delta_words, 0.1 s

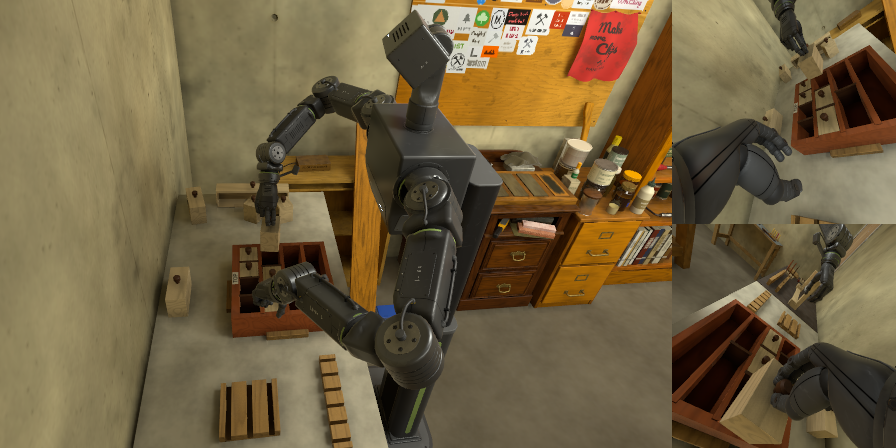R -122 859 1110, 0 100 0, 0 0 -100, 8, tips 13 30 103, 20 50 104, 6 51 105, -9 35 47, -18 35 42. L -76 839 743, -1 100 0, 66 1 -75, 30, tips 12 -18 104, 20 -60 105, 5 -61 105, -9 -34 56, -18 -33 50. Base. Camera 1068, 5 61 79, 100 -9 0

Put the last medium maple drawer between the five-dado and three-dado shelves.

R down 18 near 17 ccw 10 close 8t502514495i498493497m500493497r500500500l500500500 L right 0 close 1t500500500i500500500m500500500r500500500l500500500 B500500500
